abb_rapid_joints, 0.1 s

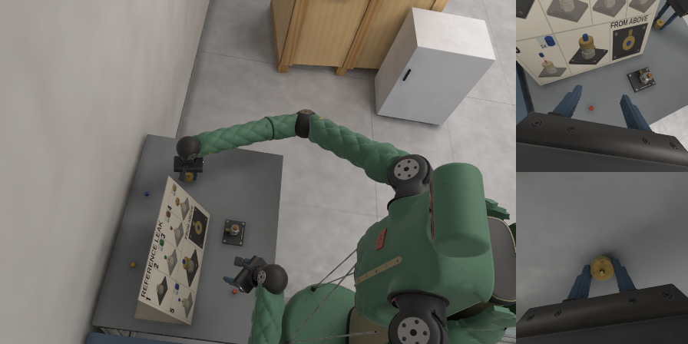R joints 49 43 -51 91 -120 98 -66, 829 -323 884, 0 0 -100, 98 22 0, 39. L joints 54 47 -67 142 -140 85 56, 572 72 1035, 52 -28 -81, -48 -88 0, 70. Torso joints 758. Camera 603 524 2388, -3 -53 -85, -98 -16 13
T_ROB_R: MoveAbsJ [48.6,42.8,-50.9,91.3,-119.5,97.5,-66.4], vmax, fine, tool0;
T_ROB_R: g_MoveTo 38.8;
T_ROB_L: MoveAbsJ [54.0,46.9,-67.3,141.9,-140.0,85.2,56.1], vmax, fine, tool0;
T_ROB_L: g_MoveTo 69.6;
Set_torso [758.1];

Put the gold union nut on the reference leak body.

T_ROB_R: MoveAbsJ [49.4,44.6,-51.2,96.7,-117.3,99.7,-69.6], vmax, fine, tool0;
T_ROB_R: g_MoveTo 28.8;
T_ROB_L: MoveAbsJ [54.0,46.9,-67.3,141.9,-140.0,85.3,56.1], vmax, fine, tool0;
